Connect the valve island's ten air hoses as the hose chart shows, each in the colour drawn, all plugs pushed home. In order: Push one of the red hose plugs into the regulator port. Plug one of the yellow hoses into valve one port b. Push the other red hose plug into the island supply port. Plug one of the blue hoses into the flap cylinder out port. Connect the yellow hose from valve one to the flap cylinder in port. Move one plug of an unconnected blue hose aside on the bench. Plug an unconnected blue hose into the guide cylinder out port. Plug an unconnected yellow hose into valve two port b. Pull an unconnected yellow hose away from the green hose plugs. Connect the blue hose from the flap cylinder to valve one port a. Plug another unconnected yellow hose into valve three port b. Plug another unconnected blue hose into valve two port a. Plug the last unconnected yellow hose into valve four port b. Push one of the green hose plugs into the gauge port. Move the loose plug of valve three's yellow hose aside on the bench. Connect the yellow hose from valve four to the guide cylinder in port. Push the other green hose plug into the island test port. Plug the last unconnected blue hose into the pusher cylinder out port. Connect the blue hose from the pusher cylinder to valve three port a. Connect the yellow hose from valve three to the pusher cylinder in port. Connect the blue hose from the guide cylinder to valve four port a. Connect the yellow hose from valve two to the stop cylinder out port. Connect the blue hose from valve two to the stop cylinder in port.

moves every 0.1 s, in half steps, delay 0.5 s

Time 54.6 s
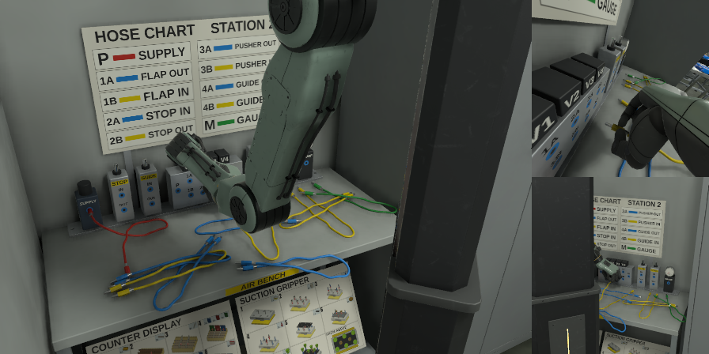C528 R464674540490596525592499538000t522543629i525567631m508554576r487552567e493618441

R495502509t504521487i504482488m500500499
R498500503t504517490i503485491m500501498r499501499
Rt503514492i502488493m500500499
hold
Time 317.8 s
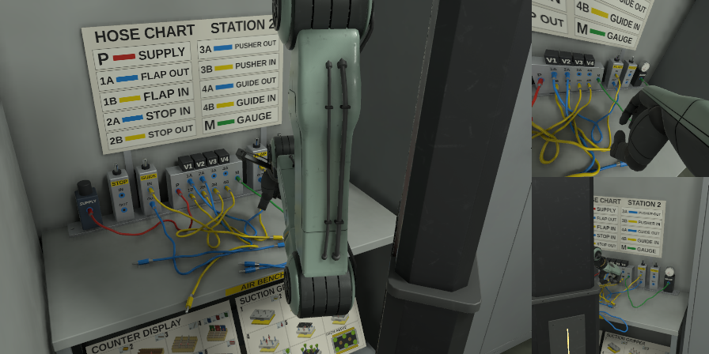C528 R500657505471595509527499596005t522539628i524574631m508553589r486548580e518622388

R515562458499478502500
R511560472500484500500
R508544482498490499500
R504526489498494499500
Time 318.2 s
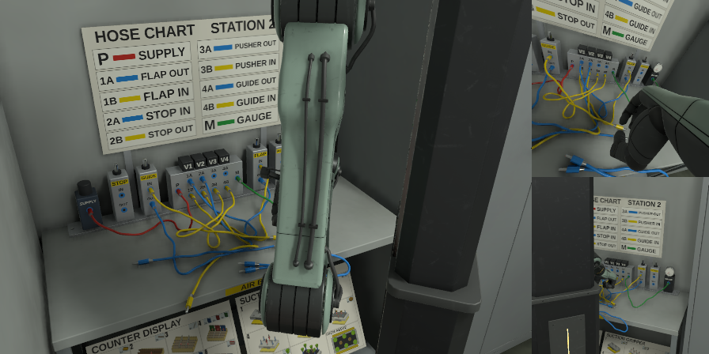C528 R506660486470595500499499600005t522539628i524574631m508553589r486548580e505617374

hold
hold
hold
R483506502490500501500
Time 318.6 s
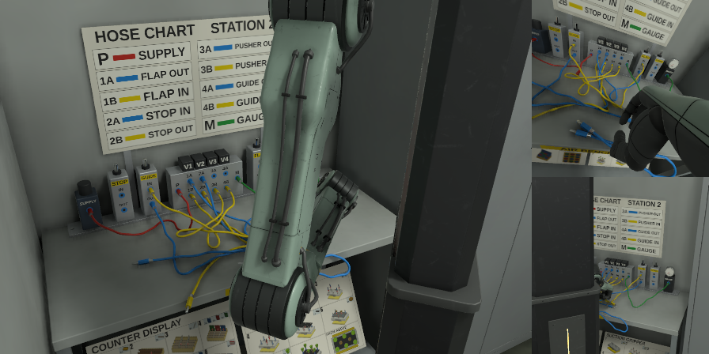C528 R509672479469595496486499599005t522539628i524574631m508553589r486548580e498616374

R461512503479498504500
R447514504471498506500
R440518505467500509500
R442524504470502508500
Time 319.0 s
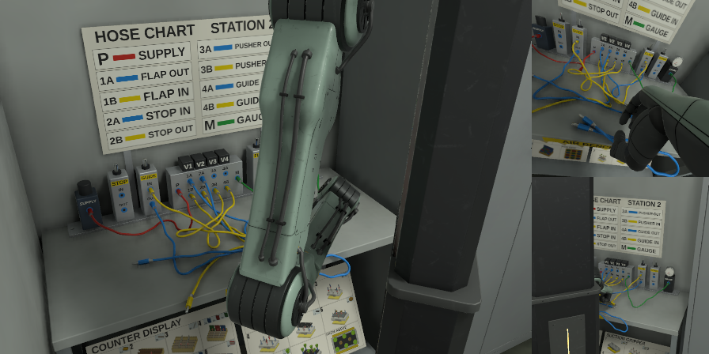C528 R509673478470595496485500599005t522539628i524574631m508553589r486548580e498616374

R451528502476500505500
R468530500486500504500
R485530498
R497524498
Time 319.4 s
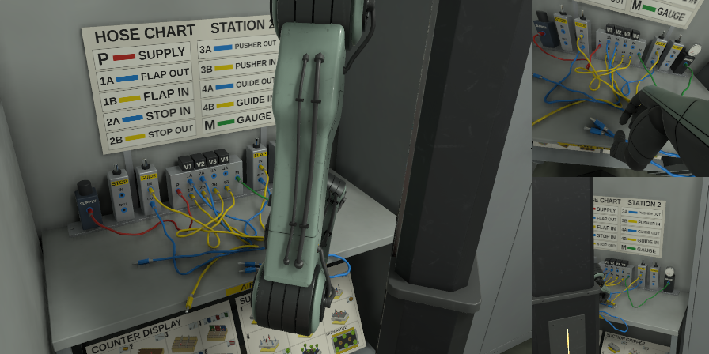C528 R498677478466591476483519597005t522539628i524574631m508553589r486548580e509619379

R501518498
R500510500
Rt500499500i499500500
hold
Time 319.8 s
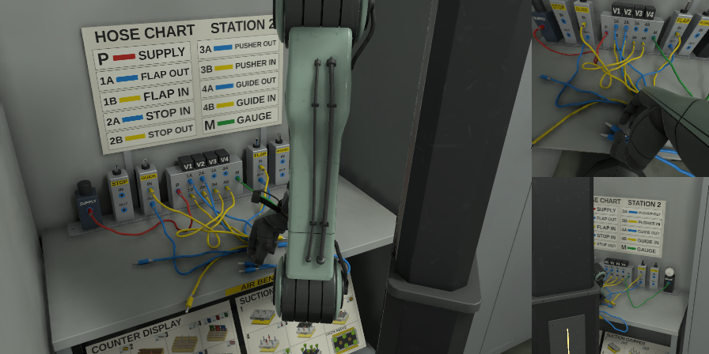C528 R490683478463587466483530594005t522539628i524574631m508553589r486548580e513621384

Rt500500501i500499500
Rt500504501i501495500
hold
Ri500495500
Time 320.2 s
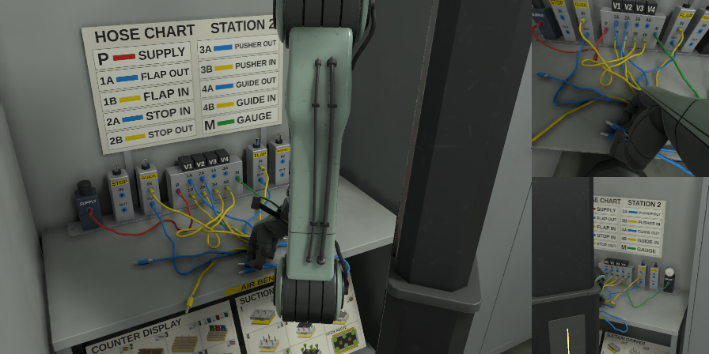C528 R490685478463587466483529594005t522539628i524574631m508553589r486548580e513621384

Rt499497501i500498500
Rt500507496i501491495m500500499r500500499
Rt502518491i504482489m500500496r500500496
Rt504527484i506475483
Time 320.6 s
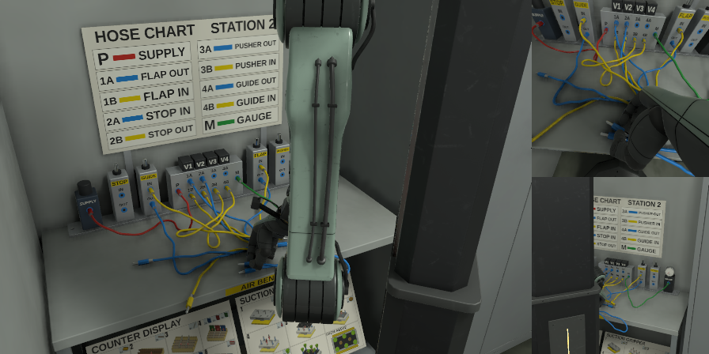C528 R490685478463587467483529594000t523542628i525570631m508553589r486548580e513621384

Rm500500496r500500496
Ri506475482m500500496r500500497
Rt504527483m500500496r500500497
Ri506474482m500500496r500501497
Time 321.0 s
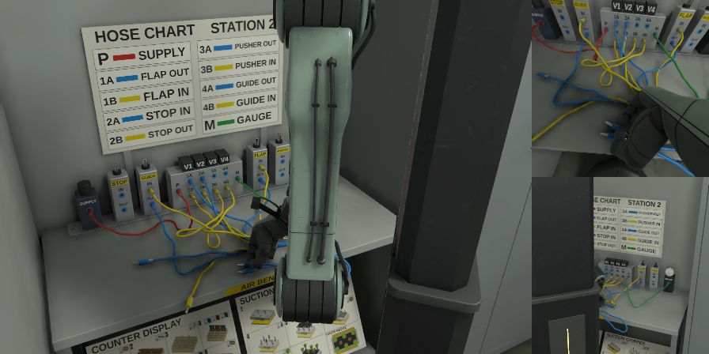C528 R490685478463587466483529594000t523542628i524569630m508553588r486548578e513621384

Rm500500496r500501497
hold
R501496498t504528482i506474481m500500497r500501497
R501486498
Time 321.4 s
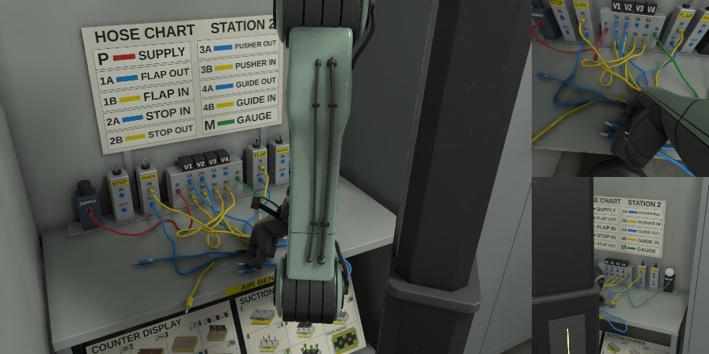C528 R490685478463587466483529594000t523543629i524568631m508553582r486548573e513621384

R501460505500504500500t504528483m500501498r500501498
R505436512501508498500t503524486i505477485m500501498r500501498
R509416521503512499500t502520489i504481488m500501498r500501498
R513404533505518499500t503522486i505478485r500501499
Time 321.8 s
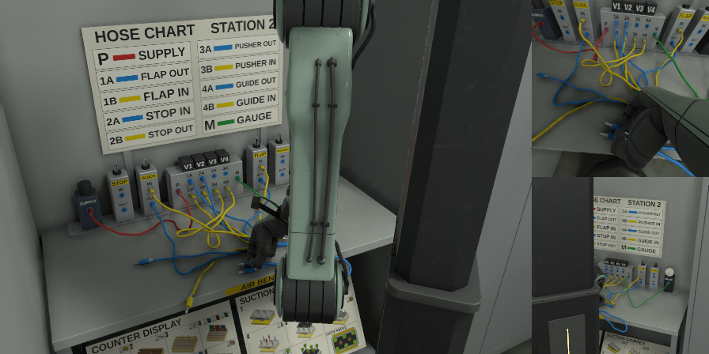C528 R490685478463587466483529594000t523543629i524568632m508553578r486550570e513621384

R519416552506526497500t503525484i505476482
R525440569506530497500t504527482i506474480
R533466588506536497500t504528481i506473479m500500501
R538486602507540495500
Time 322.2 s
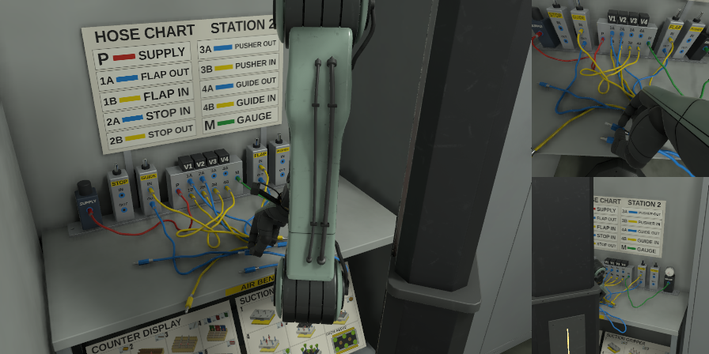C528 R491672481462587470489528595000t522543630i524568632m508554575r486551567e513621384

R540498608509542492500
R541500609509542492500
R540500608509544492500
R539500610509544489500
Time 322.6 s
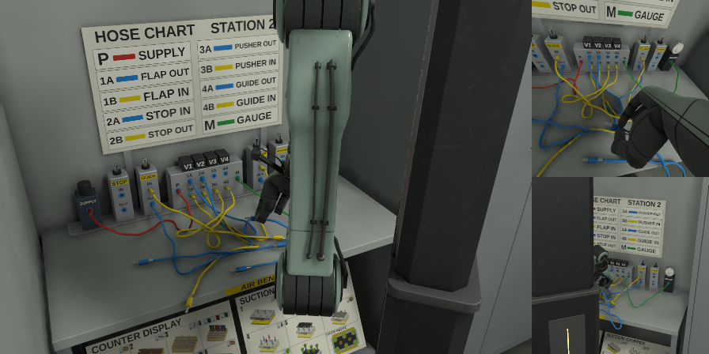C528 R497658496458589484512523596000t523543630i525568632m508554575r486552567e514623392

R538500611507544488500
R538500611507544488500
R539502610507542488500
R536506606505542487500
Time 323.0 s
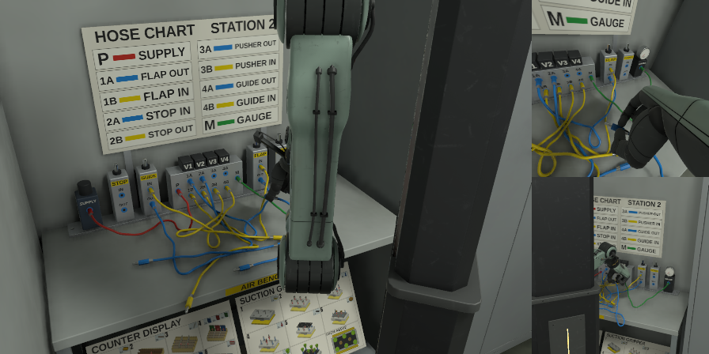C528 R506658521461592502543517588000t523543630i525568632m508554576r486552567e516625408

R530520593504538489500
R524536578503532490500
R518556557503526490500
R511566541502520492500
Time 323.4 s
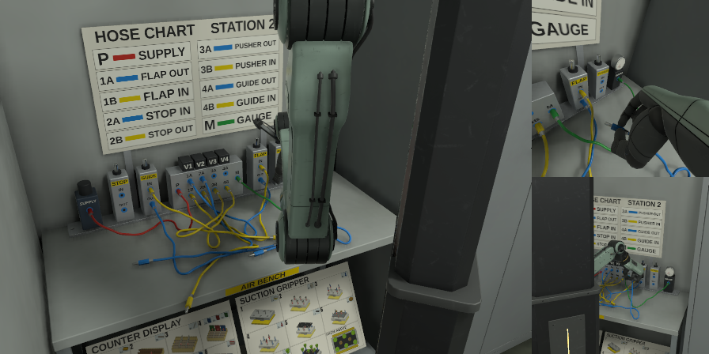C528 R515658546471594517571509570000t523544630i525568632m508554576r486552567e515623428

R501562535501514494500
R495550534500508496500
R491534527501504498500
R491518520
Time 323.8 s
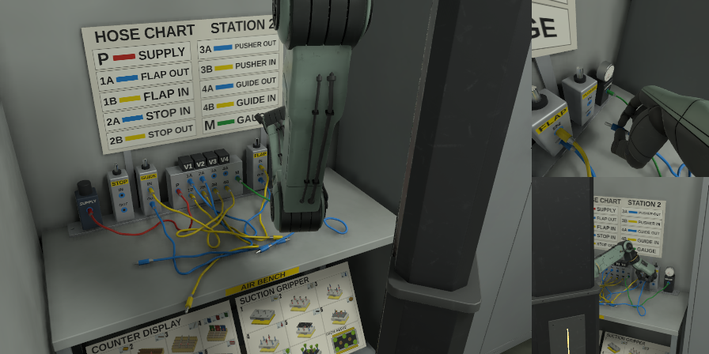C528 R521665564483595525586503551000t523544630i525568632m508554576r486552567e513619445

R494506510
R498502503t504527482i506474480
Rt503523485i505477483m500500499r500501499
Rt503519488i504480487m500501497r500501498
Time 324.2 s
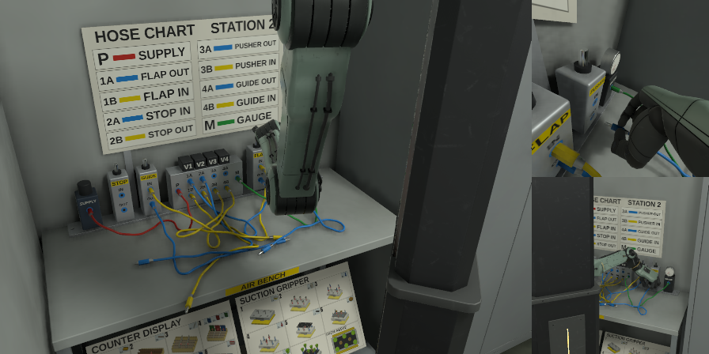C528 R521676571487596526590500544000t523544630i525568632m508554576r486552567e511615454

Rt502515491i503484490
Rt502514492i503485491m500500499r499500500
Rm500499501r500500501
hold
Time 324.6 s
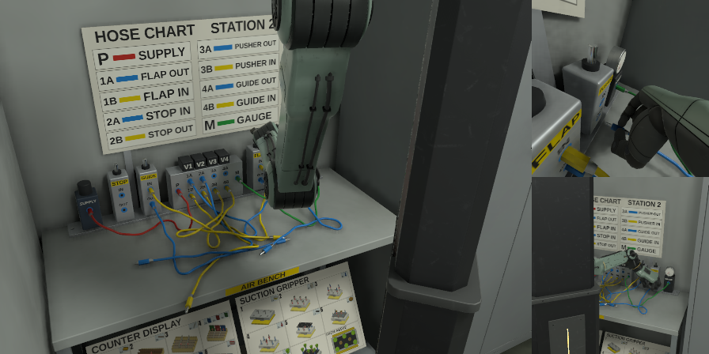C528 R520677573487596526590500544000t523543630i524568632m508554576r486552567e511615455

hold
hold
hold
Rm500500501r500499501
